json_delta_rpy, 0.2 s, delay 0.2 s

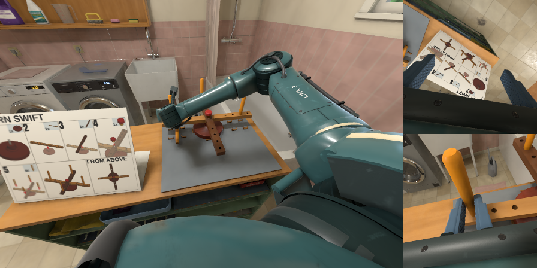R 617 -180 144, 83 -26 -50, -30 -95 0, 16. L 354 220 491, 0 0 -100, 0 100 0, 110. Base. Head -29 43. Camera 101 -40 495, 63 -36 -69, -49 -87 0

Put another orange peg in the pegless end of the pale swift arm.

{"right": {"grip": 0.31}}
